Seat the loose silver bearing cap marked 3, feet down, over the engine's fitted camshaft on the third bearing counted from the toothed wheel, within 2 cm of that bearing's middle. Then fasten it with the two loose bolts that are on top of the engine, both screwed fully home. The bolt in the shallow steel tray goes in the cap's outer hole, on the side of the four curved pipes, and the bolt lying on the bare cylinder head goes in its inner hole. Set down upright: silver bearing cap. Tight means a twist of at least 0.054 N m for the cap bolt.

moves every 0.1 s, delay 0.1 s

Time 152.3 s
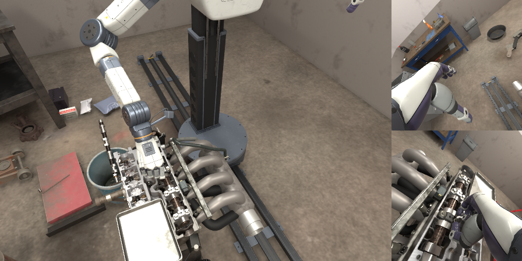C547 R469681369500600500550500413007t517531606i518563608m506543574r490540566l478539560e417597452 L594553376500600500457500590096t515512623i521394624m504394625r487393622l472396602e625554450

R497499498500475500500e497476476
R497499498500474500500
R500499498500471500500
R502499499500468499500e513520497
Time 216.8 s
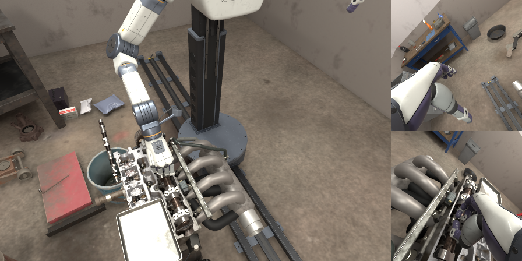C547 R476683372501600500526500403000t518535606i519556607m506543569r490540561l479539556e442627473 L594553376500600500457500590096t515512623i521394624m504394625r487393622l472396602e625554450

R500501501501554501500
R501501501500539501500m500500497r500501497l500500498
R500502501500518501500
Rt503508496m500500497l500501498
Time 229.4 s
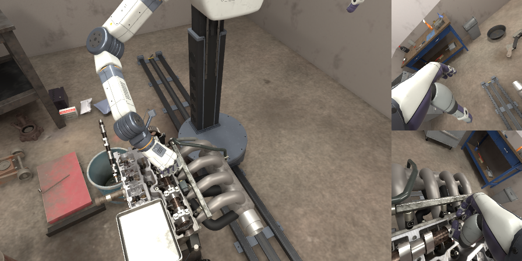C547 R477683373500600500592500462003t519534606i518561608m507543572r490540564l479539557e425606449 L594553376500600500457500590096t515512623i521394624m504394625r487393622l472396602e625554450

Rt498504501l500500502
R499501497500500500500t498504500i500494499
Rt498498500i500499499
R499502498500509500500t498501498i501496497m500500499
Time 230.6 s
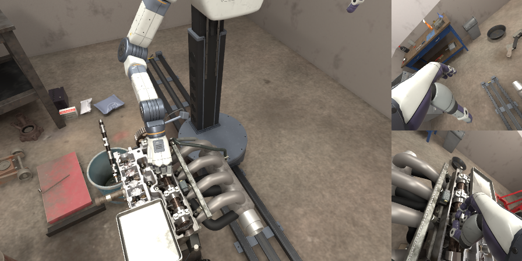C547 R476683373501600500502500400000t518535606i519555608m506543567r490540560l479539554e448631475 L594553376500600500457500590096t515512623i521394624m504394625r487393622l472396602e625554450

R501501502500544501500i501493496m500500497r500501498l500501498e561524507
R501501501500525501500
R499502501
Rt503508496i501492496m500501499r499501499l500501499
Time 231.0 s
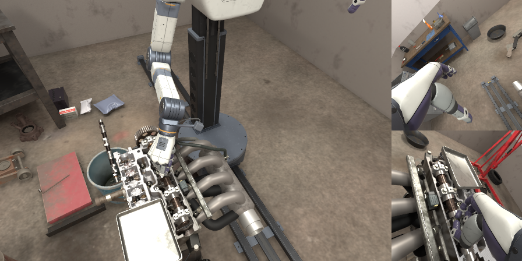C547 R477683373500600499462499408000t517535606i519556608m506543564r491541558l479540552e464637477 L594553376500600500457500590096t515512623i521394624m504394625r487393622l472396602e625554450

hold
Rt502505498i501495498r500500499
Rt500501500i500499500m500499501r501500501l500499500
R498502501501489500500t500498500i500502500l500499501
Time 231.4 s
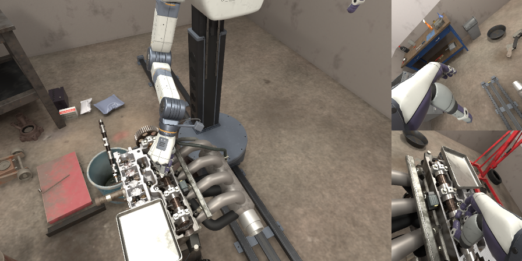C547 R476683373500600499462499408000t517535606i519556608m506544564r490541557l478541552e464637477 L594553376500600500457500590096t515512623i521394624m504394625r487393622l472396602e625554450

R499502500501468500500t499496501i499504500r500500501
R499502499501452500500t499497500
R500501499500447500500t500499500
R501500499500448500500t500501499
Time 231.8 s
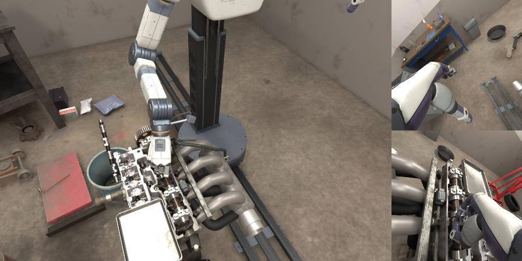C547 R476683373499600500517500401004t516532606i519559608m506543564r490541558l478540553e441627473 L594553376500600500457500590096t515512623i521394624m504394625r487393622l472396602e625554450

R502500499500451499500t501501500i500502500m500500504r500500502l501500502
R501500499501455499500m500500506l501498503e461451455
R500499499501458499500m500500506r499501504l501499505
R499499499500458500500m500500504
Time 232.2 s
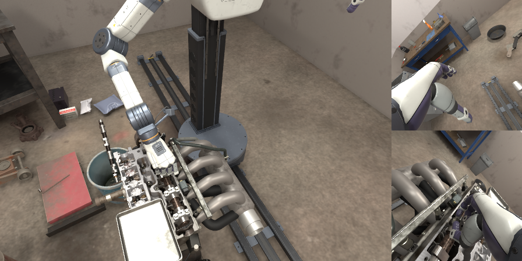C547 R477683372499600501573501431004t518533606i519561608m506543570r490541561l479539556e424608456 L594553376500600500457500590096t515512623i521394624m504394625r487393622l472396602e625554450

R499499499500461499500r500500502
R500499498500475498500r500499501l500500501
Rt497499501r500499501
Rr500499501
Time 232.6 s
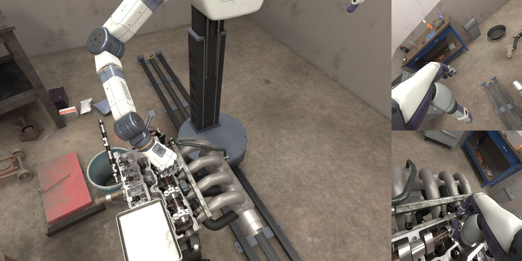C547 R477683373500600500592500462003t520534606i519561608m506543572r490541563l479539558e425606449 L594553376500600500457500590096t515512623i521394624m504394625r487393622l472396602e625554450

Rt496499501
Rt497499501i500495500m500501503r500500503l500500502
Rt498499501
R498501498500500501500i500494500
Ri500494499
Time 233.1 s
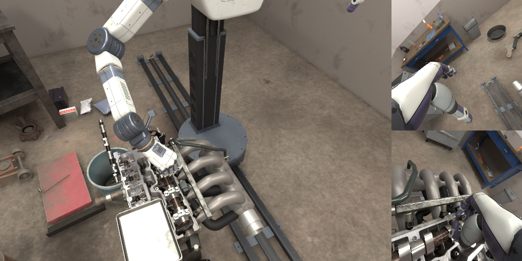C547 R477683373501600500592500462002t519534606i519557608m506543574r490540566l479539560e425606449 L594553376500600500457500590096t515512623i521394624m504394625r487393622l472396602e625554450

R498501498499502500500i501494499
R499501498499516500500t498502499i500498498m500500499r500500499l500500499e500508515
R498502499500533500500t499506497i501496496m500500497r500500497l501500498e505521532
R497502500500542500500t499509496i501494496l501500497e510527539
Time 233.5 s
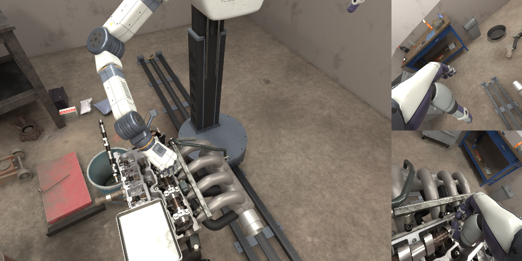C547 R477683372500600500585500448001t519533606i519554608m506544574r490541566l478539560e425610455 L594553376500600500457500590096t515512623i521394624m504394625r487393622l472396602e625554450

R498501500500545500500m500500497r500500497e519531539
R499501500500546500500m500500497r500500497l501500497
R499501501500549500500t501507496m500500497r500500497
R498501501500552501500m500500497r500500497l501501498
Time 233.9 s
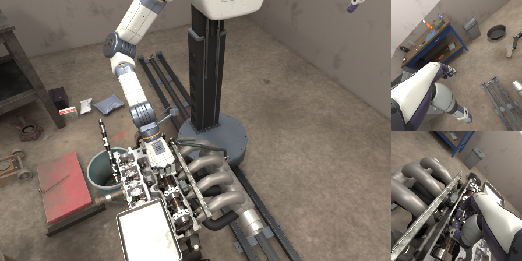C547 R477683372501600500536500407000t518534606i519555608m506544570r490540562l479539556e438625471 L594553376500600500457500590096t515512623i521394624m504394625r487393622l472396602e625554450

R499501502500554501500m500500497r500500497l500500498e575540523
R500501502500550501500
R500501502500531501500m500500497r500501497l500500498
Rt502508496i502492496m500500497l500501498
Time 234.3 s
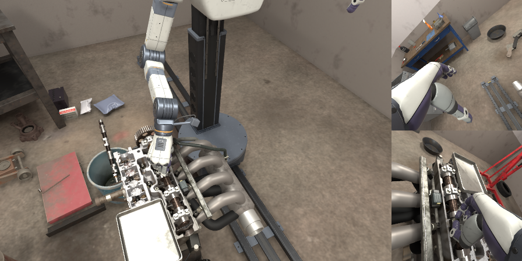C547 R477683373501600499466500406000t517535606i519555608m506544566r490540559l479539554e465637477 L594553376500600500457500590096t515512623i521394624m504394625r487393622l472396602e625554450

hold
hold
R499502501t500506497i500494497m500501499r500501499
R500502501501495500500t499502499i499498499m500501500r500501500
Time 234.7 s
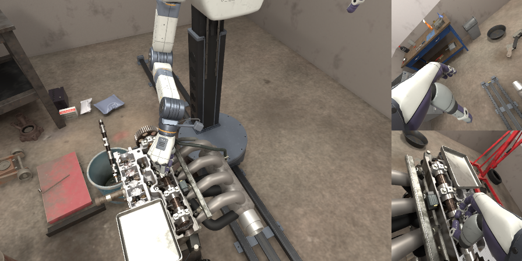C547 R476683373500600499462499408000t519535606i520555608m506544564r490541557l479540552e466637477 L594553376500600500457500590096t515512623i521394624m504394625r487393622l472396602e625554450

R499502500501477500500t499499500i499501500m500500501r500500501
R499502500501457500500t500496501i500503500r500499500
R499502499500448500500t500496500i500503500
R501501499500447500500t500498500
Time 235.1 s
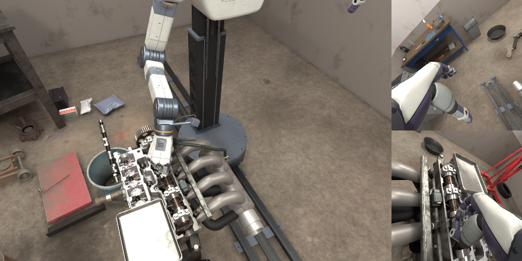C547 R476683373500600500500500400003t518533606i519557608m506544564r490541557l479540552e445629474 L594553376500600500457500590096t515512623i521394624m504394625r487393622l472396602e625554450

R503500499500450500500t500501500i500501500
R502499499501453499500i500502500r500500501l500500501
R500500500501455499500m500499504r500500503e470457457
R499499499500455499500i499502500m500499506r500499503l500500504
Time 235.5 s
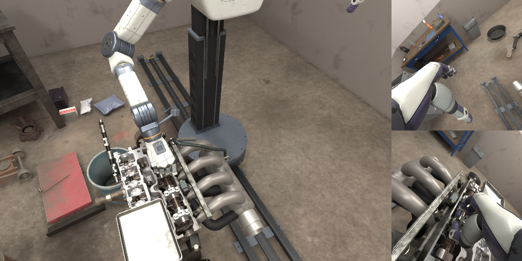C547 R477683372499600501564501423004t518533606i519559608m506544565r491541557l479540552e425610458 L594553376500600500457500590096t515512623i521394624m504394625r487393622l472396602e625554450

R500499499500457499500t499500500
R500499498500471499500r500500502
Rr500500502
R499501499500497499500l500499501
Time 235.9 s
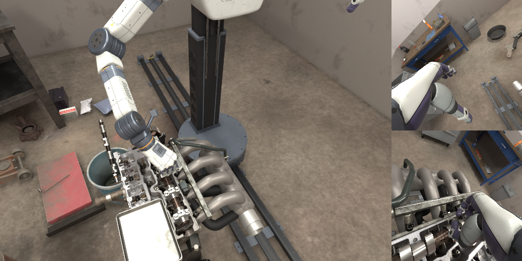C547 R477683373500600500592501461003t520534606i518561608m506543570r491540561l478540556e426607450 L594553376500600500457500590096t515512623i521394624m504394625r487393622l472396602e625554450

Rt496500501r500500502
hold
Rt496499501i500495500m500501504r499500504l501500503
Rt498499501
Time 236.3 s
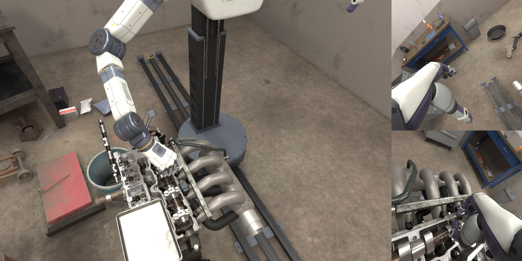C547 R477683373500600500592500462003t519534606i518561608m506543571r491540563l478539557e426608450 L594553376500600500457500590096t515512623i521394624m504394625r487393622l472396602e625554450

Ri500494499
R498501497500500500500i501494499r500500501l500500501
R498501498500502500500t498499500i500497499
R498501498500516500500t499503499i501497498m500500499r500500499e496502511
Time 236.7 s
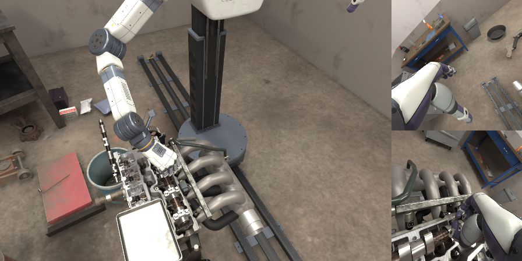C547 R477683373501600500592500461001t519533606i519555608m507544574r490540566l479539560e426608450 L594553376500600500457500590096t515512623i521394624m504394625r487393622l472396602e625554450

R498502499500532501500t499506497i501495496m500500497r500500497l500500497e501515529
R498502500500542501500t499509496i501494496l501500497e508525538
R498501501500545500500t500508496m500500497r500500497e519531540
R499501500500546500500m500500497r500500497l501501497
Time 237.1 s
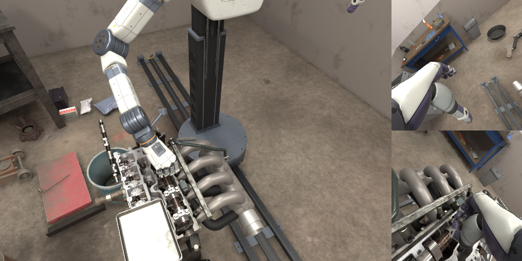C547 R477683372500600501565501424000t518534606i519555607m507544571r490540563l479539557e429616463 L594553376500600500457500590096t515512623i521394624m504394625r487393622l472396602e625554450

R499501501500550500500m500500497
R499501501500553501500m500500497r500500497
R499501502500554501500m500500497r500501497l500500498e575540524
R500501502500549501500
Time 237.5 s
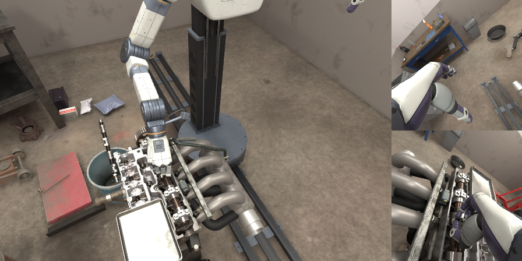C547 R476683373501600500498500400000t518535606i519555607m507544568r490540560l479540554e454633476 L594553376500600500457500590096t515512623i521394624m504394625r487393622l472396602e625554450

R500501501500531501500m500500497r500501497l500500498
Rt502508496i501492496m500500497l500501498
R498501502500502501500
Rm500501498r500501499
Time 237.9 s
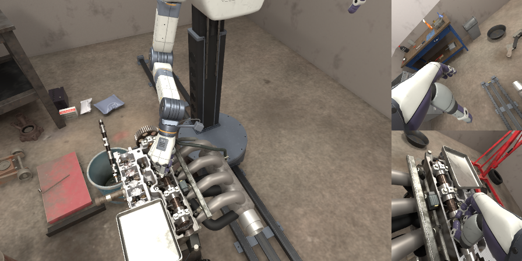C547 R477683373501600500462500407000t516535606i519555608m507544564r490541557l478541552e466637477 L594553376500600500457500590096t515512623i521394624m504394625r487393622l472396602e625554450

hold
Rt502505498i501494498l500501500
R498502502501499500500t500502499i500498499m500499501l500501500
R498502501501494500500t500499500i500501500r500499500l500499500
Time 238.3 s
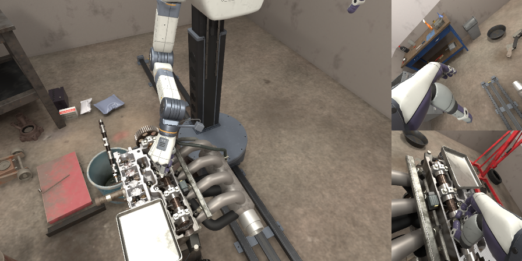C547 R477683373500600499462499408000t517535606i519555608m507545563r490542556l478541551e466637477 L594553376500600500457500590096t515512623i521394624m504394625r487393622l472396602e625554450

R498502501501475500500t500497500i500503500l500499500
R498502500500456501500e431474491
R499501499500448500500t500499500
R501500499501447499500i499502500
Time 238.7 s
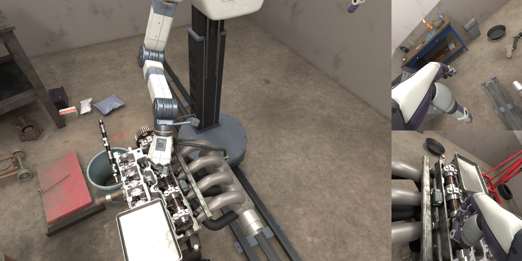C547 R476683373499600500502500400003t517532606i519558608m507544564r490541557l478541551e444628474 L594553376500600500457500590096t515512623i521394624m504394625r487393622l472396602e625554450

R502500499501450499500i499503500m500500502r500500502l501500502
R501500499500454499500m500500504r500500503l501499502e456452457
R500499500500456499500t501500500m500500506r500499503l501499505e475463460
R500499499500456499500
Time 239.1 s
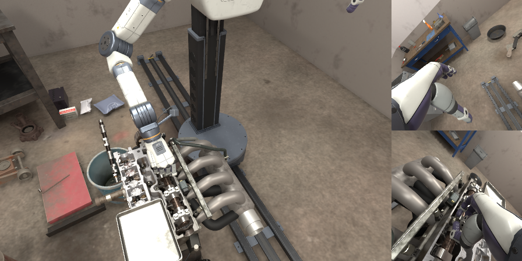C547 R477683373499600500571501429004t517533606i518561608m507544568r490540559l479540554e425610458 L594553376500600500457500590096t515512623i521394624m504394625r487393622l472396602e625554450

R499499499500459499500m500500503r500500502
R500499498499472499500r500500502
Rt497500501
R499500498r500500502
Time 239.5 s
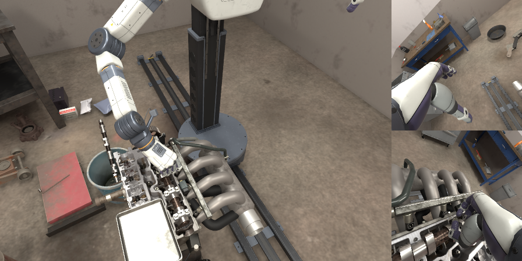C547 R477683373500600499592500461004t520533606i518561608m507544570r491540561l479540557e425607450 L594553376500600500457500590096t515512623i521394624m504394625r487393622l472396602e625554450

hold
Rt497504501i500495500m499500504r500500504l500499503
Rt498504500i501495500
Ri501495500l500500502
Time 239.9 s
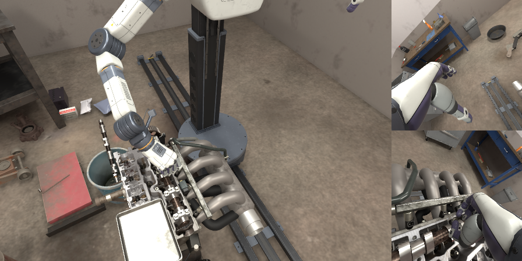C547 R477683373500600500592500462001t519535607i518558608m506543573r491540565l479539559e425607450 L594553376500600500457500590096t515512623i521394624m504394625r487393622l472396602e625554450

R499502498500500500500t498498500i501495500m500500501
R500502498500503500500i500499500
R500502498500518500500t498502498i500497498m500500499r500501499l500500499e498504512
R498502499500534500500t499506497i501496497m500500497r500500497l500500497e503517530
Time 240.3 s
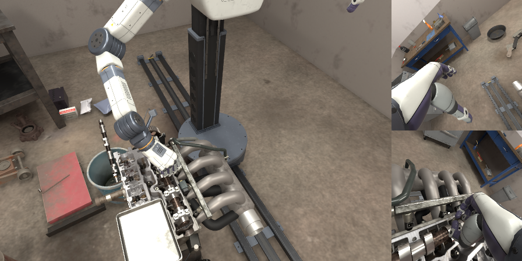C547 R477683372500600500588500452001t519534606i519555608m506543574r491540566l479539559e425608452 L594553376500600500457500590096t515512623i521394624m504394625r487393622l472396602e625554450

R498501500500543500500t499508497i501494496l501500497e510525538
R499501500500544500500m500500497r500500497
R499501500500546500500t501507497i501493497m500500497r500500497l501501498e534539539
R499501500500550500500m500500497l500500498
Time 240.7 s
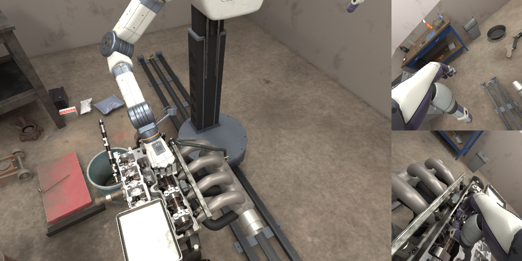C547 R477683372500600500543500410000t518535606i519555607m506544570r491540562l479539556e433620468 L594553376500600500457500590096t515512623i521394624m504394625r487393622l472396602e625554450

R499501501500553500500m500500497r499500497l500500498
R499501502500554501500t501508496m500500497r499500497l500500498e573537521
R500501502500549501500
R501501501500529501500m500500497r500501498l500501498
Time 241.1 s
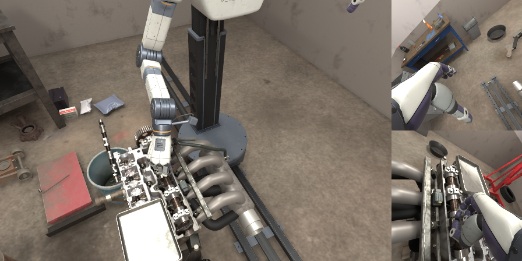C547 R476683373501600499471500404000t517535606i519555608m506544566r490540559l479540553e461636477 L594553376500600500457500590096t515512623i521394624m504394625r487393622l472396602e625554450

hold
hold
Rm500501498r500501499l500501499
Rt502505498i501495498m500501499
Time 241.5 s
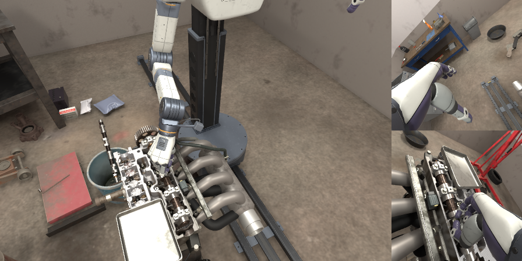C547 R476683373501600499462499407000t517535606i519555608m506544564r490541557l478541552e466637477 L594553376500600500457500590096t515512623i521394624m504394625r487393622l472396602e625554450

Rt500501499i500499499m500500501l500499500
R499502501501493500500t500498500i500502500m500499501r500499501l500499501
R499502500501473500500t499496500i499504500
R499501499500455500500
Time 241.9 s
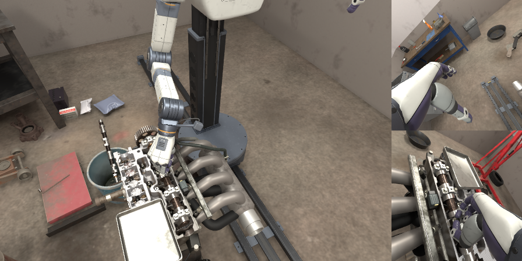C547 R476683373500600500476500403001t517534606i520557607m506544564r490540558l478540552e459636477 L594553376500600500457500590096t515512623i521394624m504394625r487393622l472396602e625554450

R500500499500447500500t500499500
R501500499500447500500t500501500i500502500m500500501
R502500499500450499500i500502500m500500505r500500502l501499503
R501500499501453499500t500501500i499501500m500500506r500501505l501499504
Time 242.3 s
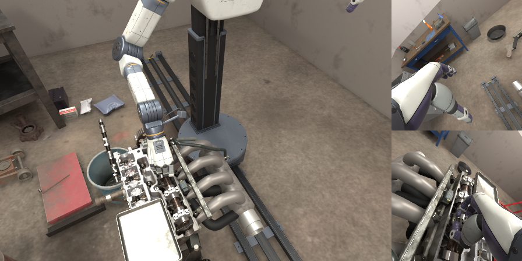C547 R477683372499600500547500412004t517533606i519560608m506543566r490540558l478540553e430618466 L594553376500600500457500590096t515512623i521394624m504394625r487393622l472396602e625554450

R500500499501456499500t501500500m500500506l501500503e475461458
R499499499500456499500m500500504r500500504l500500502
R500499499499459499500l500500502
R499499498499475499500
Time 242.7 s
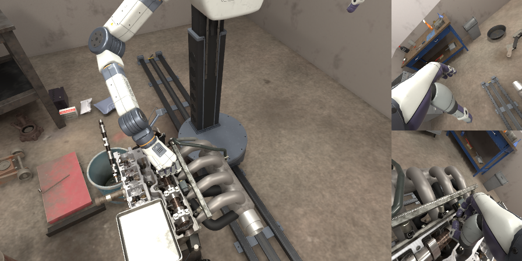C547 R477683373499600500589501454003t519534606i518561608m506543572r490541564l478539557e425607451 L594553376500600500457500590096t515512623i521394624m504394625r487393622l472396602e625554450

R499499498500490499500t497500501
hold
hold
Rt497499501i500495500m500500502r500500502l500500502
Rt498499501
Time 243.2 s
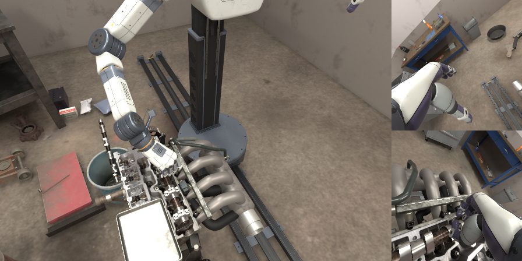C547 R477683373500600500592500462003t519534606i518560608m506543572r490540564l478539558e425607450 L594553376500600500457500590096t515512623i521394624m504394625r487393622l472396602e625554450

R499501497500500500500i501495500
R499501497500503500500i501495500
R499502498500518500500t498499500i501495499e497503513
R498502499500534500500t498502499i500498498l501500499e502516530
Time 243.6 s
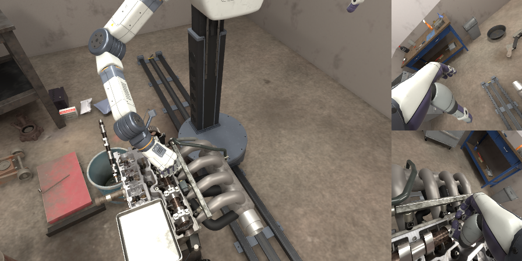C547 R477683372500600500588500452001t519533606i519554608m506543574r490540566l478539560e425608452 L594553376500600500457500590096t515512623i521394624m504394625r487393622l472396602e625554450

R497502500500543500500t499507497i500496497m500500497r500500497l501500498e509525539
R497501500500545500500t501509496i501494496l501500497e519532540
R498501500500545501500m500500497r500500497
R499501501500548501500t501508496i501492496m500500497r500500497l500500497
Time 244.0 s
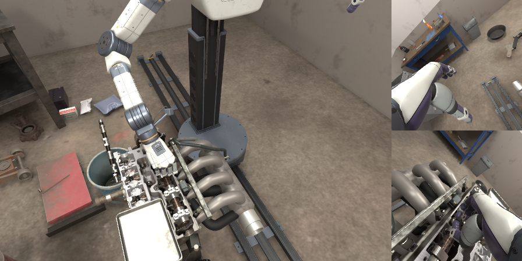C547 R477683372501600501550500413000t518534606i519555608m506543572r490540564l479539557e433620467 L594553376500600500457500590096t515512623i521394624m504394625r487393622l472396602e625554450

R499501501500551501500m500500497r500500497
R499501502500553501500m500500497r500500497l500500498e573538523
R500501502500549501500m500500497r500500497l501501498
R500501502500531501500
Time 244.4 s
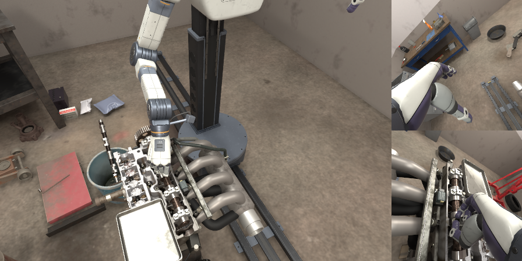C547 R476683373501600500480500402000t518535606i519555608m506543568r490540560l479540555e461636477 L594553376500600500457500590096t515512623i521394624m504394625r487393622l472396602e625554450

Rt502508496m500500497r500501497l500501498
hold
hold
Rt502506497i501494497l500500499
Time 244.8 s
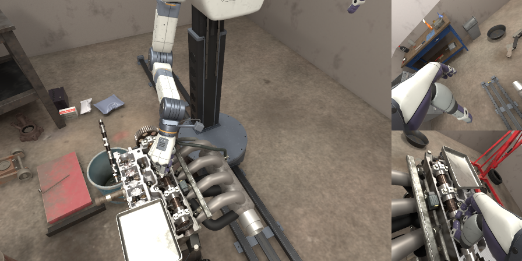C547 R477683373500600499462500407000t517535606i519555608m507543565r491541557l479541552e465637477 L594553376500600500457500590096t515512623i521394624m504394625r487393622l472396602e625554450

R498502502501496501500t500502499i500498499r500500501l501500500
R498502501501478500500t500499500i500501500m500500501l500500501
R498502500500458500500t500496502i500504500l500500501
R498501500500448500500
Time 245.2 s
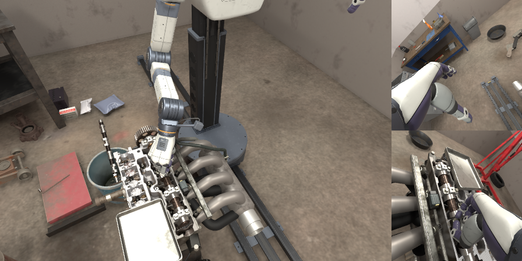C547 R476683373500600500481500402000t517535606i519556608m507543565r491541558l479541553e453633476 L594553376500600500457500590096t515512623i521394624m504394625r487393622l472396602e625554450

R500501499500447500500t500499500
R502500499500449499500i499503500m500500501
R502500499501453499500m500500503r500500502l500500502
R500500499501456499500m500500505r500498503l500500503e471459457
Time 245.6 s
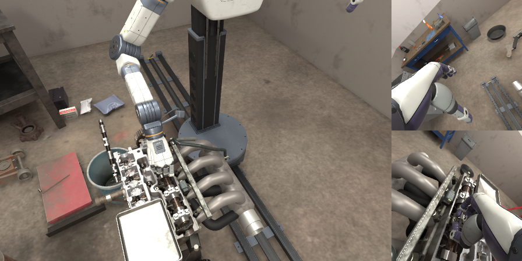C547 R477683373499600500551500414004t517533607i518560608m507543566r491541558l478541553e427614462 L594553376500600500457500590096t515512623i521394624m504394625r487393622l472396602e625554450

R499499499500457499500t501501500m500500505r500498503l500500503
R499498499500458499500m500500504r500499503
R499498498499470499500l500500501
Rt498499500
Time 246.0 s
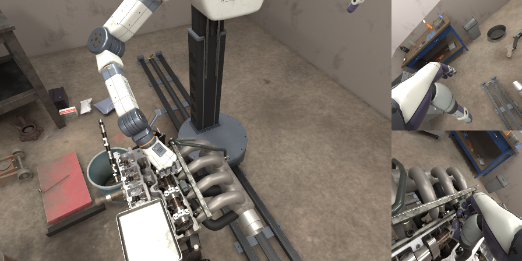C547 R477683373499600500590501457003t520534606i518561608m507543572r491539562l478541556e425607450 L594553376500600500457500590096t515512623i521394624m504394625r487393622l472396602e625554450

R499500498500496499500r500501501l500499501
Rt496499500l501499501
hold
Rt497498501i501496500m500501502r499500503l501499503
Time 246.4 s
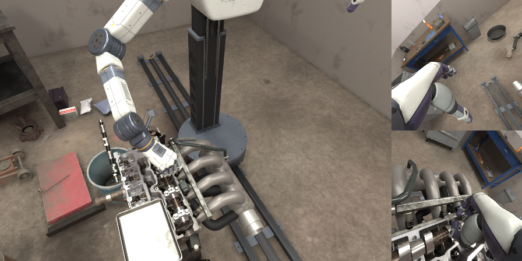C547 R477683373500600500593500462003t519534606i518561608m507543572r491540563l479540557e425608450 L594553376500600500457500590096t515512623i521394624m504394625r487393622l472396602e625554450

R499501498500500500500t498499501i501495500
Ri501494500
R498501498500500501500i500494500
R498501498500501501500i500495499
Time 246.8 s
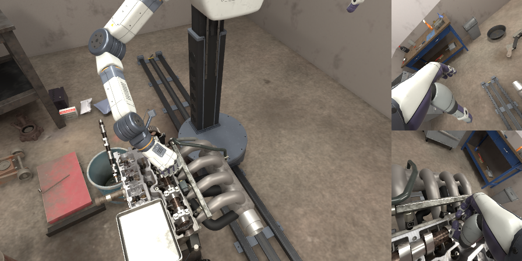C547 R477683373500600500592500462001t519534606i519556608m507544574r490540566l479539560e425607450 L594553376500600500457500590096t515512623i521394624m504394625r487393622l472396602e625554450

R498501498500515500500t498501500i500498499e497501510
R498502498500532500500t499504498i501496497m500500498r500501498l500500498e501514528
R497502499500542500500t499508496i501494495m500500497r500500497l500500497e508524538
R498501500499544500500t500508496i501494496m500500497l501500497
